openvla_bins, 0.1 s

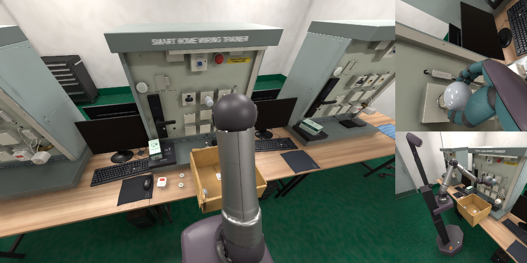R 196 -187 835, -20 -68 70, 90 16 41, 50, tips 14 13 124, 25 78 126, 7 79 125, -10 43 56, -22 42 51. Base. Head -12 43. Camera 950, 0 -73 -68

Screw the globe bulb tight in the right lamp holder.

128 127 128 131 138 117 146 128 126 128 128 130 128 128 129 128 128 128 128 128 128 128 128 128 128 128 128
